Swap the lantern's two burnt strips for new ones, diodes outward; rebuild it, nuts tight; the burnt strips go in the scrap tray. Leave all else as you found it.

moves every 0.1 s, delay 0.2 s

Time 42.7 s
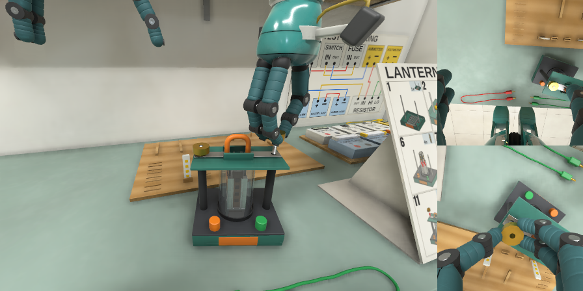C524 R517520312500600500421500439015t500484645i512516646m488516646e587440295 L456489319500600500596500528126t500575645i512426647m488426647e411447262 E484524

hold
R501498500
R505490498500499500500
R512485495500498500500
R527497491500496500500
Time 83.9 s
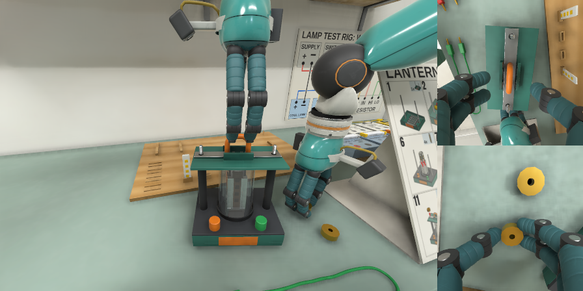C524 R539560318500600500418500443018t500482645i512516646m488518646e598462295 L503518312500600500499500600045t500532646i512469647m488469647e440457272 E484524

Rt500495500i500506501m500504500
Rt500496500
hold
R500498500
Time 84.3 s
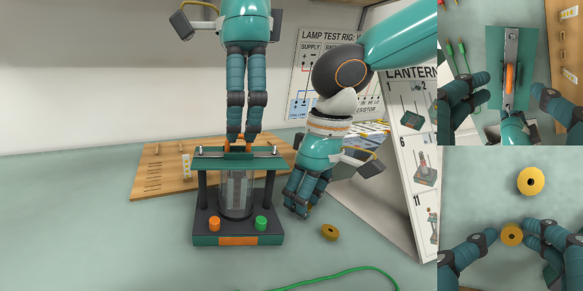C524 R539560318500600500418500443031t500475645i512523646m488524646e598462295 L503518312500600500499500600045t500532646i512469647m488469647e440457272 E484524

R500490500i500501500
R500480500
R500477500
R500480500
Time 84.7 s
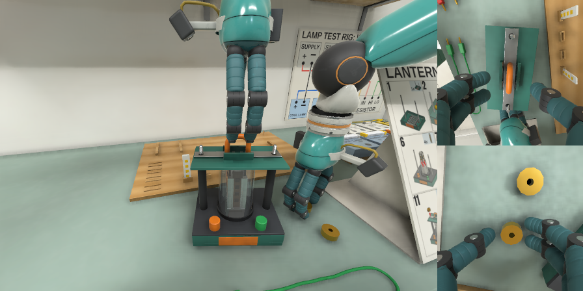C524 R539558317500600500417500444033t500474645i512524647m488525646e598461295 L503518311500600500499500600045t500532646i512469647m488469647e440457272 E484524

R500487500
hold
hold
hold
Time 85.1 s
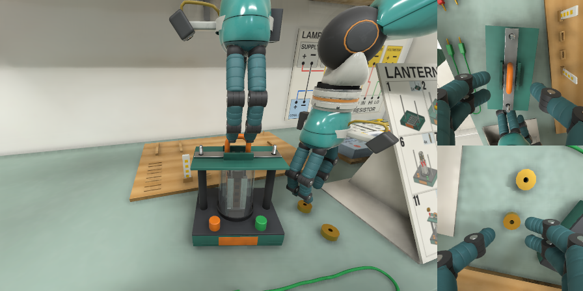C524 R539550318500600501418500443034t500474645i512525647m488525646e600457293 L503518312500600500499500600045t500532646i512469647m488469647e440457272 E484524

L500510500t500499500i500501500m500501500
L500520499501500499500t500495500i500504500m500504500
L500523499t500496499i500503499m500503499
L500518500t500489497i500509498m500509498
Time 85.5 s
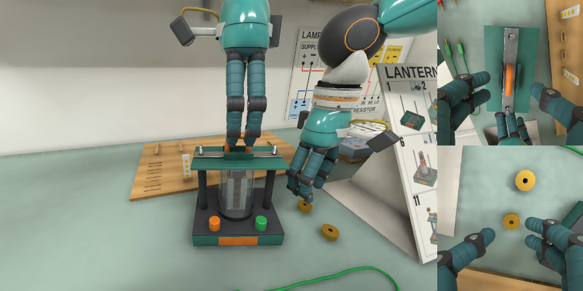C524 R539550318500600500417500443034t500474645i512525647m488525646e600457293 L503521312500600500499500600045t500531646i512470647m488470647e440458272 E484524

L501510500t500497500i500502500m500502500
Lt500490498i500507499m500507499
L500501500t500489498i500508499m500508499
Lt500490497
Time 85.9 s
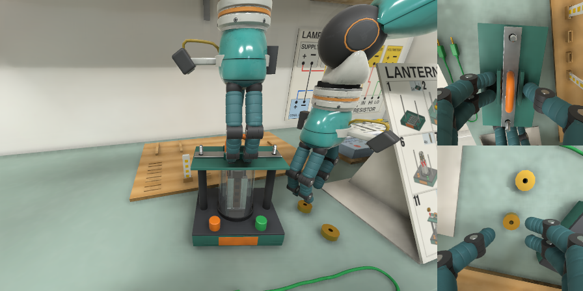C524 R539550317500600500418500443034t500474645i512525647m488525646e600457293 L503527311500600500498500600031t500524644i512476645m488476646e439462272 E484524

Lt500485494i500512497m500512497
Lt500481492i500515495m500515495
Lt500479491i500516495m500516495
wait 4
L500500500
L500497500
L500493500
L500489499
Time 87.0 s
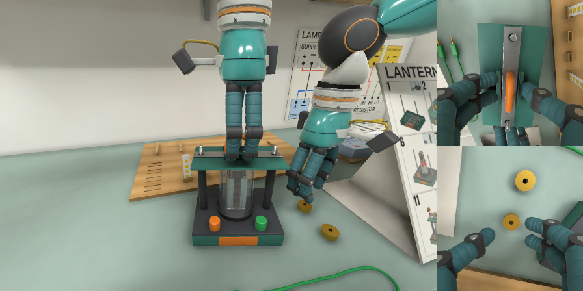C524 R539550317500600500418500443034t500474645i512525647m488525646e600457293 L503527311500600500498500600024t500520644i512479645m488479645e439462272 E484524

L500488499
L500486500
L500485500
L501490499
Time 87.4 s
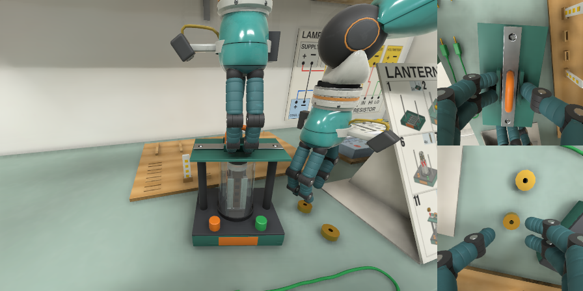C524 R539550317500600500418500443034t500474645i512525647m488525646e600457293 L503523311500600500499500600024t500520644i512479646m488479646e439460272 E484524

hold
L500500500
hold
L498498500
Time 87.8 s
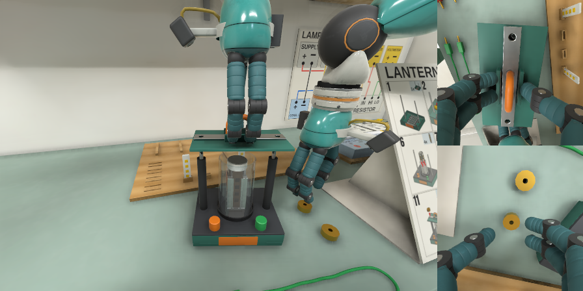C524 R539550317500600500417500443034t500474645i512525647m488525646e600457293 L503520311500600500499500600024t500520644i512479646m488479646e439458272 E484524

L490493496500499500500
L480488491500497500500
L463490483500495500500
L448497476499494500500
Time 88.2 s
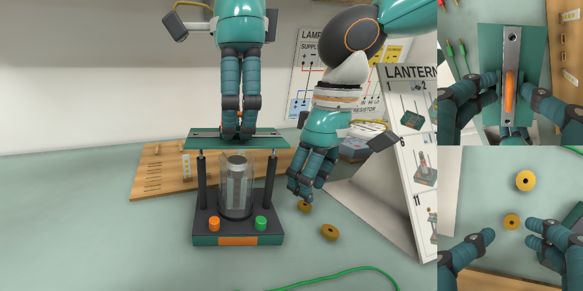C524 R539550317500600500417500443034t500474645i512525647m488525646e600457293 L500518310500600501497499600024t500520644i512479646m488479646e437457271 E484524

L440501473499494500500
L439501472499493500500
R500500500 L440502472499493500500
L440505472499494501500
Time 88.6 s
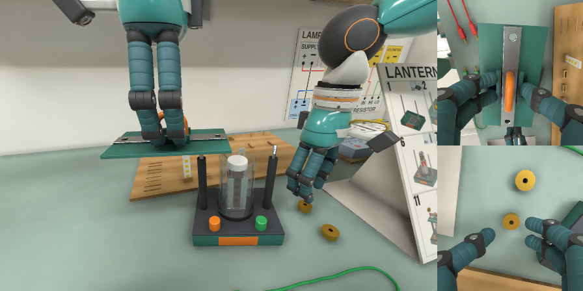C524 R539550317500600500418500443034t500474645i512525647m488525646e601457293 L478516300501600501489499599024t500520644i512479646m488479646e416454266 E484524

L442512473499494501500
L446520475499494500500
L458525480499495500500
L471526486500496500500
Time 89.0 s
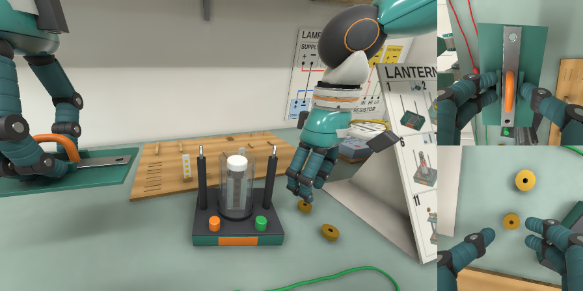C524 R539550318500600500418500443034t500474645i512525647m488525646e600457293 L453520288500600500479500598024t500520644i512479646m488479646e392455251 E484524

L481525491
L487523494500499501500e492507492
L491522495e496507495
L492522496500499500500e496510496
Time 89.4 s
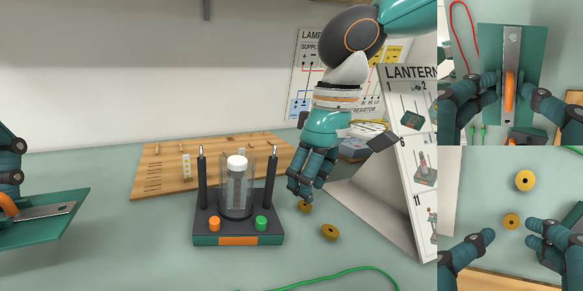C524 R539550318500600500417500443034t500474645i512525647m488525646e600457293 L441531282501600500474500597024t500520644i512479646m488479646e381460240 E484524

L494523497500499500500e497511497
L495525497e498513500
L498523499e500512501
L499525499e500514502
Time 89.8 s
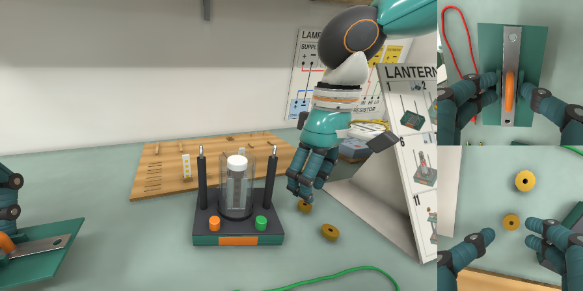C524 R539550317500600500417500443034t500474645i512525647m488525646e600458293 L438542280500600500473500596024t500520644i512479646m488479646e379464238 E484524

L499524500e501513502
L499525500
L500523500
L500521499
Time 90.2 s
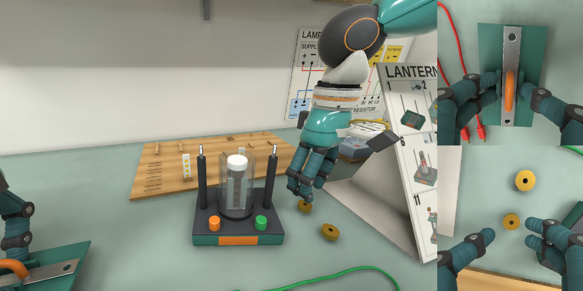C524 R539550317500600500418500443034t500474645i512525647m488525646e600457293 L437552280500600500473500596024t500520644i512479646m488479646e379470239 E484524

L500512500
L500504500t500485494i500512496m500513496
Lt500495498i500504499m500504499
Lt500501500i500499500m500499500
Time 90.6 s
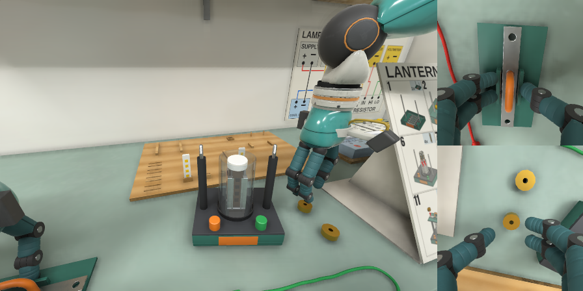C524 R539550318500600500417500443034t500474645i512525647m488525646e600457293 L437559280500600500473500596024t500520644i512479646m488479646e380475240 E484524

Lt500502500i500498500m500498500
Lt500503500i500497500m500497500
Lt500503500i500496500m500496500
Lt500507501i500493501m500493501
Li500492501m500492501
Lt500505501i500492501m500492501
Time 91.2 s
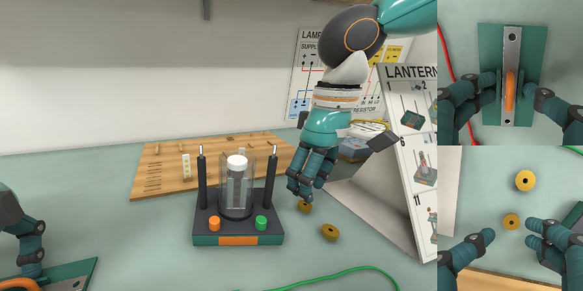C524 R539550317500600500417500443034t500474645i512525647m488525646e600457293 L437559280500600500473500596031t500524644i512476646m488476646e380475240 E484524

Li500493501m500493501
Li500494501m500494501
Lt500501500
hold
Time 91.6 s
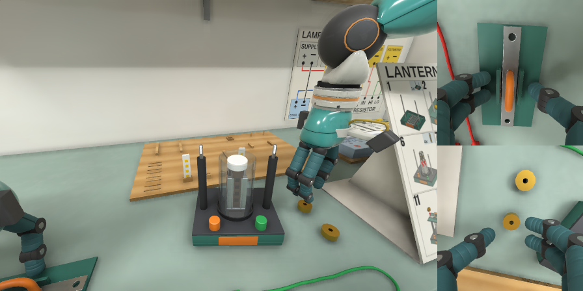C524 R539550317500600500418500443034t500474645i512525647m488525646e600457293 L437559280500600500473500596043t500530645i512469646m488469646e380475240 E484524

Li500498501m500498501
hold
L500500499i500499501m500499501
L500489499
L500477500i500501500m500501500
L500468500i500503499m500503499
L500467500i500504499
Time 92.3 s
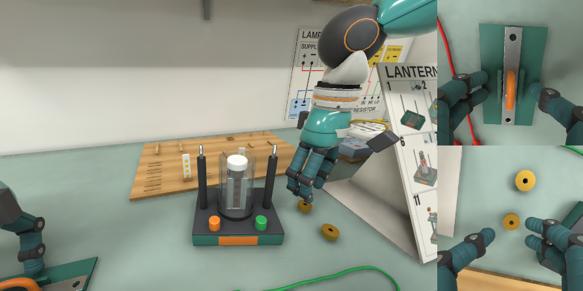C524 R539550317500600500418500443034t500474645i512525647m488525646e600457293 L437557280500600500473500596047t500531645i512466647m488466647e380474239 E484524

L500468500m500503499
L500468500e499480497
L500467500m500501500e500479496
L501467501e500481496
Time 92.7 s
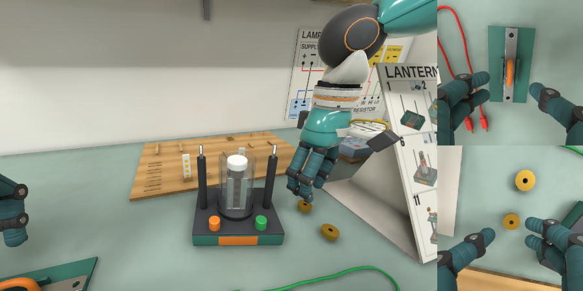C524 R539550318500600500417500443034t500474645i512525647m488525646e600457293 L437544280500600500473500596044t500531645i512469647m488469646e378466238 E484524

L501467501
L502468501
L502467501
L503467501500501500500
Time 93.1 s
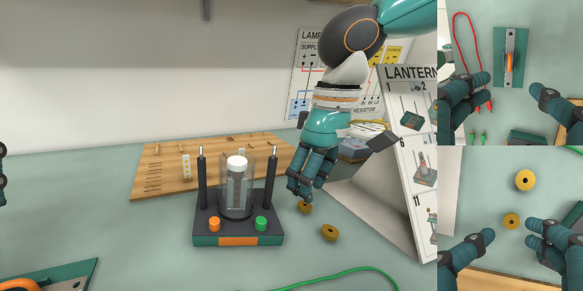C524 R539550318500600500417500443034t500474645i512525647m488525646e600458293 L437530280500600500473500596044t500531645i512470647m488470646e378458236 E484524

L504468502
L505468502499502500500
L506468503499502500500
L507468504500502500500
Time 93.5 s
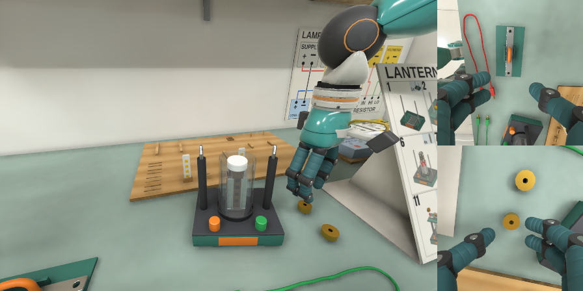C524 R539550318500600500418500443034t500474645i512525647m488525646e600457293 L439515281500600501474499597044t500531645i512470647m488470646e379452235 E484524

L509469504500503500500
L512469505500504500500t500505500i500496500m500496500e511483507
L517470508500505500500t500513500i500487500m500487500
L523473511500507500500t500517500i500484500m500484500
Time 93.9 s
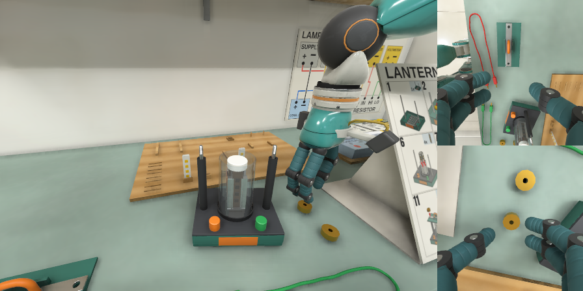C524 R539550318500600500417500443034t500474645i512525647m488525646e600457293 L442501282500600500478500597044t500531645i512470647m488470646e382446237 E484524

L536482517500510500500t500513500i500487500m500487500
L547494522500514500500
L552511525500516500500
L551525525500515500500
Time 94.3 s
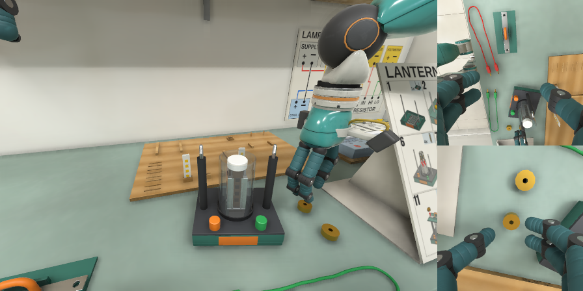C524 R539550318500600500418501443034t500474645i512525647m488525646e600457293 L452490287500600500488500599073t500546646i512456647m488456647e391440245 E484524

L548534524501514500500
L546538523501514500500
L546539522501514499500
L547539521501514499500
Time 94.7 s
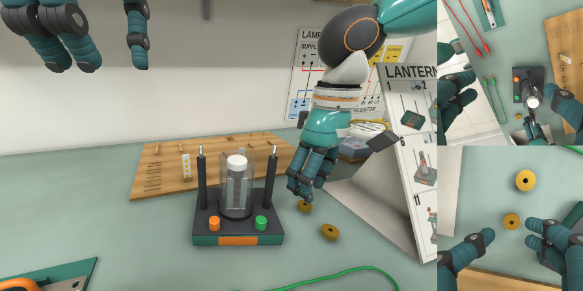C524 R539550317500600500417500443034t500474645i512525647m488525646e600457293 L474499298500600499511501599077t500548645i512453647m488453647e410445261 E484524

L544536520501513500500
L539534519501512500500
L529525514501509499500
L517516509501506499500
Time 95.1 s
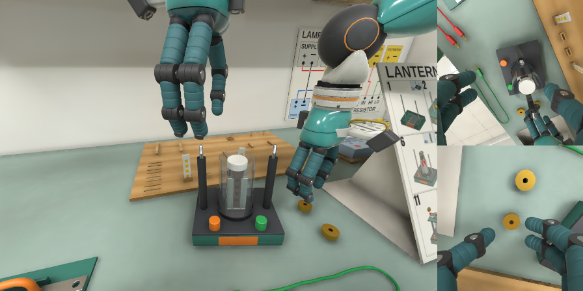C524 R539550317500600500417501443034t500474645i512525647m488525646e600457293 L494515307500600499531501595077t500548645i512453647m488453647e430455270 E484524

L507507505
hold
hold
hold
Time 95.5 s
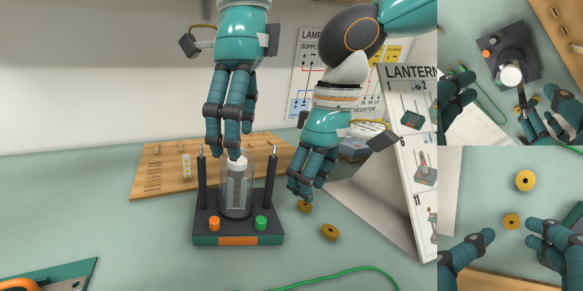C524 R539550317500600500418500443034t500474645i512525647m488525646e600457293 L503522311500600500540500591077t500548645i512453647m488453647e439460272 E484524

L500510501t500499500i500501500m500501500
L501520502
L501526501
L501527501
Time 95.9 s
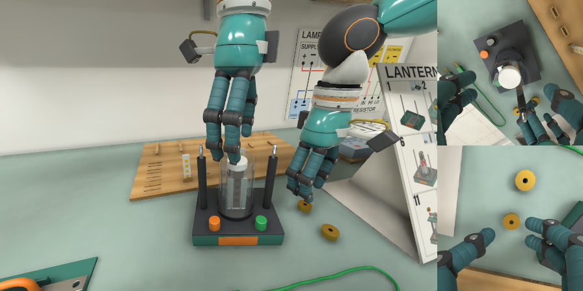C524 R539550318500600500417500444034t500474645i512525647m488525646e600457293 L503525312500600500540500592077t500548645i512454647m488454647e439461272 E484524

L500528501
L500527500
L500524500500501500500
L500519500
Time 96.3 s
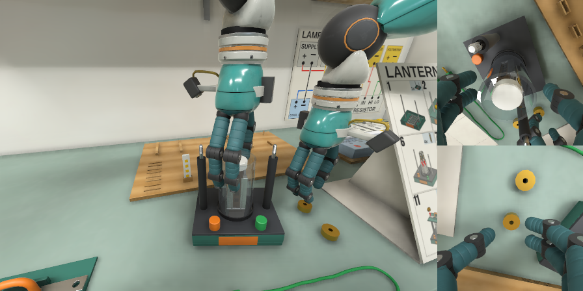C524 R539550317500600500418500443034t500474645i512525647m488525646e600457293 L503538312500600500540500592076t500547645i512454647m488454647e440469273 E484524

L500511500
L500504500
hold
Lt500496500i500504500m500504500
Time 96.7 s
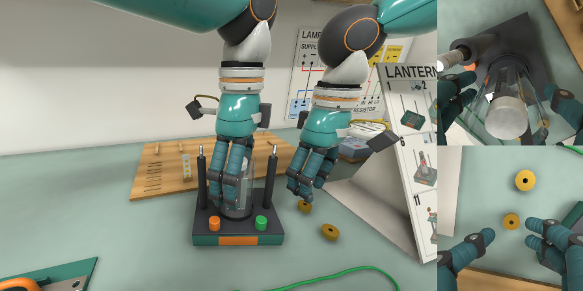C524 R539550317500600500418500443034t500474645i512525647m488525646e600457293 L503544312500600500541500591076t500547645i512454647m488454647e441472273 E484524

Li500505500m500505500
Lt500496500i500505500m500505500
Lt500495500i500505500m500505500
Lt500495500i500505500m500505500
Lt500495500i500505500m500505500
Lt500495500i500505500m500505500
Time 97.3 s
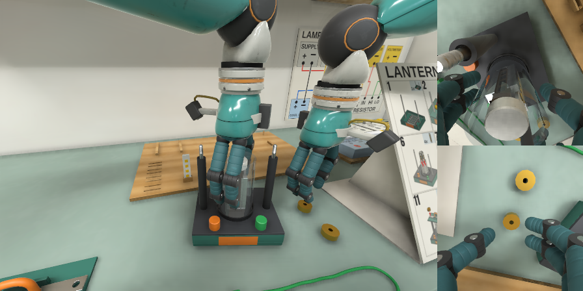C524 R539550318500600500417500444034t500474645i512525647m488525646e600457293 L503544312500600500541500591066t500543645i512459647m488459647e441472273 E484524

Lt500495500i500505500m500505500
Lt500495500i500505500m500505500
Lt500495500i500505500m500505500
Lt500497500i500503500m500502500
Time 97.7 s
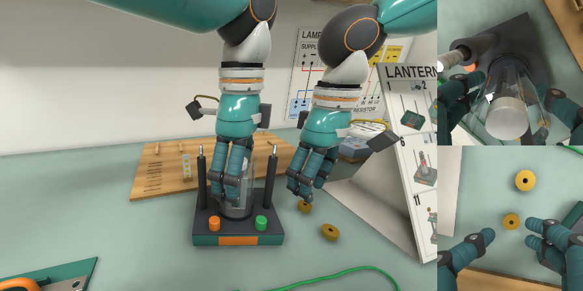C524 R539550317500600500417500443034t500474645i512525647m488525646e600457293 L503544312500600500541500591055t500537646i512465647m488465647e441472273 E484524

Lt500490498i500507499m500507499
Lt500484496i500512497m500512497
Lt500483496i500513497m500513497
L500499500t500483496i500515497m500514497
L500495500
L500490500
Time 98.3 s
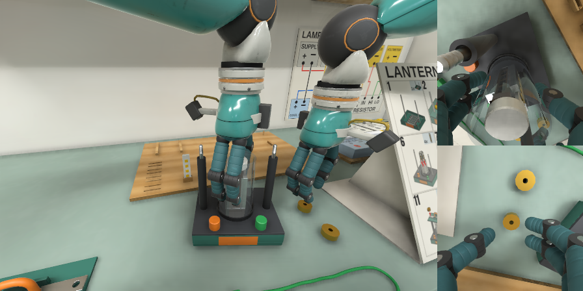C524 R539550317500600500418500443034t500474645i512525647m488525646e600457293 L503544312500600500541500591050t500534645i512466646m488467646e441472273 E484524

L500484500
L500479500
L500473500
L500469500
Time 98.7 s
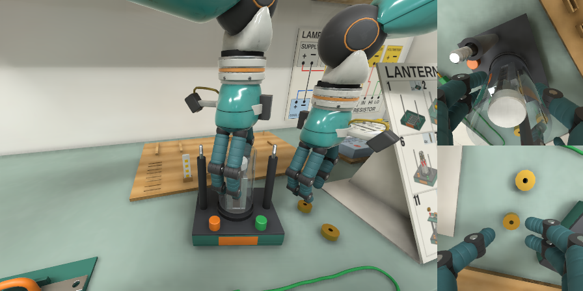C524 R539550317500600500418500443034t500474645i512525647m488525646e600457293 L503540312500600500541500591050t500534645i512467646m488467646e441470273 E484524

L500467500
L499467500
L499471500
L500477500
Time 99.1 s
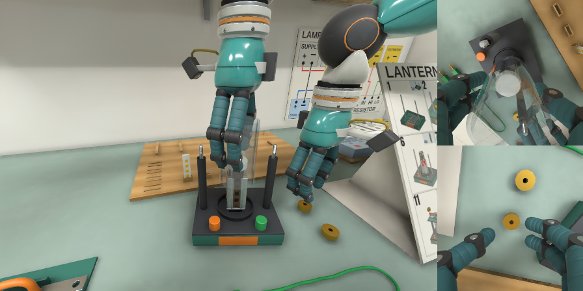C524 R539550318500600500417500443034t500474645i512525647m488525646e600457293 L503527312500600500541500591050t500534645i512467646m488467646e440463272 E484524

L500487500
L500495500
hold
hold
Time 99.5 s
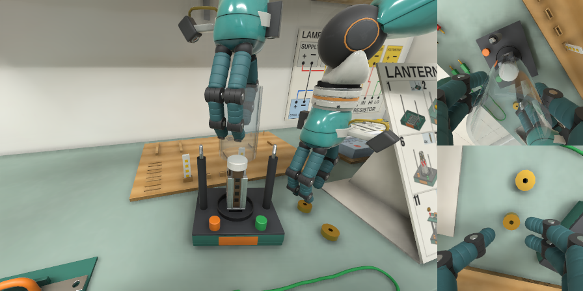C524 R539550318500600500417500444034t500474645i512525647m488525646e600457293 L503517312500600500541500591050t500534645i512467646m488467646e440457272 E484524

R497495505500505500500t500492500i500508500m500508500 L495488500
R493489512500512500500 L487477500
R487480522500521500500e487491506 L469474499
R482473530500530500500e480489508 L453477498
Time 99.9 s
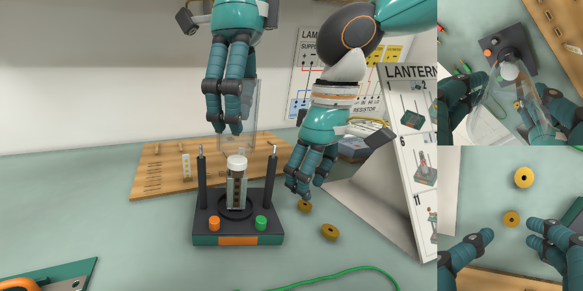C524 R538549319500600500415500448040t500470645i512528647m488528646e600457293 L501514312500600500541500591050t500534645i512467646m488467646e439456272 E484524

R478467533500538500500e477489509 L442478499
R476465528500542500500e476488508 L440477499
R476467513500543500500e479486506 L439478498
R477468499501540500500e485483502 L439475499
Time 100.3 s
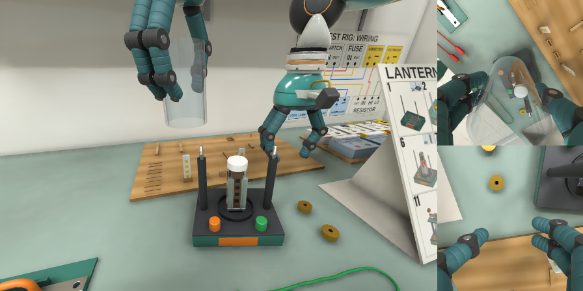C524 R530537331500600500400500494049t500466645i512533647m488533646e593453296 L481504311501600501541499591050t500534645i512467646m488467646e424451267 E484524

R483476490500531500500e491485499 L438477499
R489485486500522500500 L438479499
R492490487500515500500 L439481499
R493493486500513500500 L439486499
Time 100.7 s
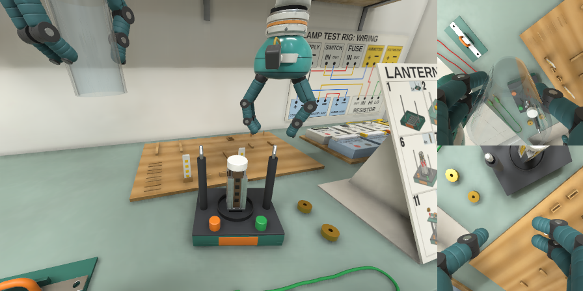C524 R521525331500600500410500544049t500466645i512533647m488533646e586447298 L454494311501600500541499591050t500534645i512467646m488467646e405447258 E484524

R487489479500520500500 L437493499
R480487471500528500500 L437502499
R472493469500533500500e482487502 L445513499
R468502472500534500500e474490504 L455522499e483509485
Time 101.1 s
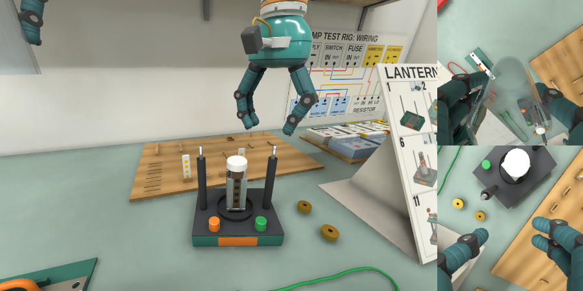C524 R516521322500600500426500567049t500466645i512533647m488533646e584443297 L427489310501600500541500591050t500534645i512467646m488467646e392446248 E484524

R473507481499527500500e476495505 L468525500e487509489
R482505490500517501500 L479521501
R492504495500508501500 L486523501
L488520500
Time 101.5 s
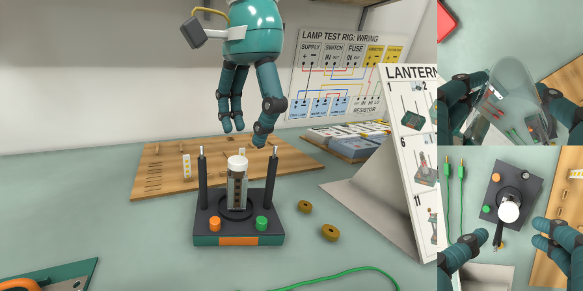C524 R505521312501600500461500592049t500466645i512533647m488533646e575439298 L410498310501600500541500591050t500534645i512467646m488467646e384450241 E484524

R500500500 L490522500
R500501500499500500500 L492524499
L493524500
L494523500
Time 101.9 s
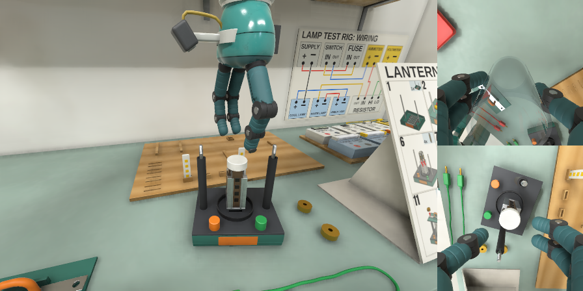C524 R503521312500600500464500593049t500466645i512533647m488533646e573439299 L405508310501600500541500591050t500534645i512467646m488467646e381454239 E484524

L495523500
L496523500
L497524500
L498524499
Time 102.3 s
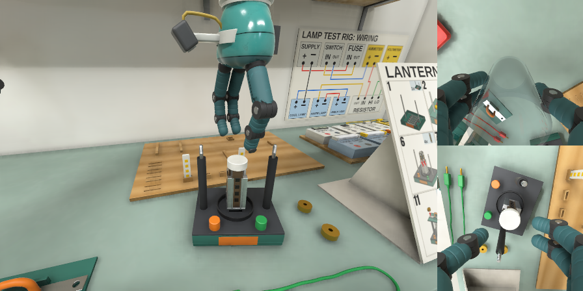C524 R503521312500600500464500593049t500466645i512533647m488533646e573439299 L402518310500600500541500591050t500534645i512467646m488467646e380459238 E484524

L498524499
L499525500
L499525500
L499525500
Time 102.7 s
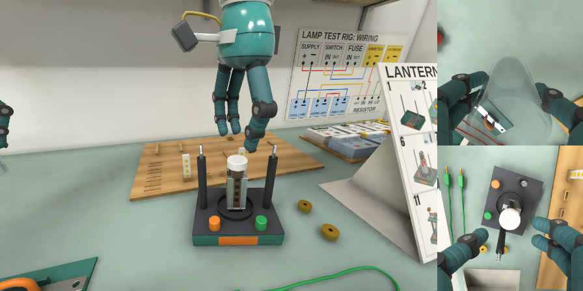C524 R503521312500600500464500593049t500466645i512533647m488533646e573439299 L401528310500600500541500591050t500534645i512467646m488467646e379464238 E484524

L499524501
L500524501
L500524501
L499524500
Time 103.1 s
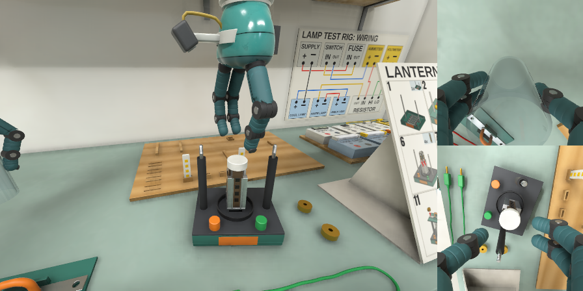C524 R503521312500600500464500593049t500466645i512533647m488533646e573439299 L401539310500600500541500591050t500534645i512467646m488467646e379469239 E484524

L500523500
L500520500
L500512500
Lt500487497i500510498m500510498
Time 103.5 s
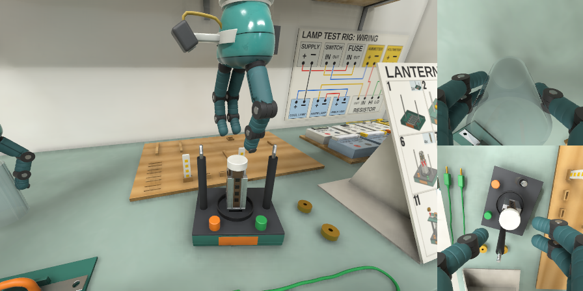C524 R503521312500600500464500593049t500466645i512533647m488533646e573439299 L401549310500600500541500591050t500534645i512467646m488467646e380474240 E484524

Lt500496500i500504500m500503500
L500500500t500501500i500499500m500499500
Lt500502500i500498500m500498500
Lt500503500i500497500m500497500
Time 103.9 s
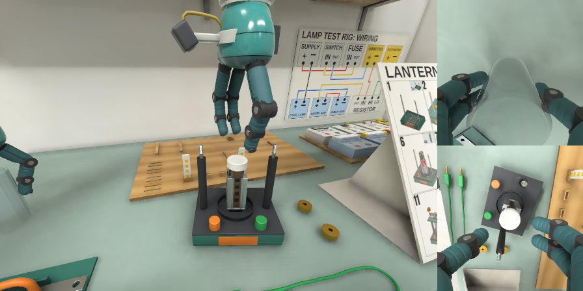C524 R503521312500600500464500593049t500466645i512533647m488533646e573439299 L401551310500600500541500591052t500535646i512466647m488466647e380476240 E484524

Lt500504500i500496500m500496500
Lt500511500i500489500m500489500
Li500491500m500491500
Lt500507500m500493500
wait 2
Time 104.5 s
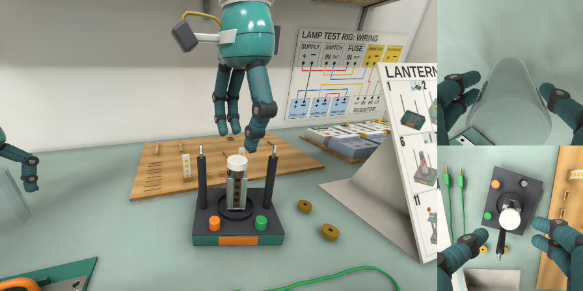C524 R503521312500600500464500593049t500466645i512533647m488533646e573439299 L401551310500600500541500591071t500545646i512457647m488457647e380476240 E484524

Li500499500
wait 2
L500488500
L501476500e498484498
L503469499500499499500
L505469499500498497500t500496500i500504500m500504500
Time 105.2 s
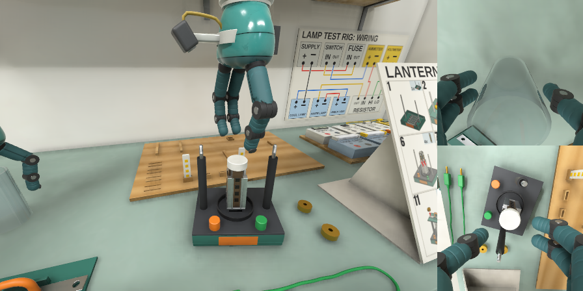C524 R503521312500600500464500593049t500466645i512533647m488533646e573439299 L401550310500600500541500591076t500547646i512454647m488454647e380475240 E484524

L510470500500498494500t500488500i500512500m500512500
L517472500499497490500m500512500
L530474500499494482500t500499500i500501500m500501500
L542477501498491475500t500493499i500506499m500506499
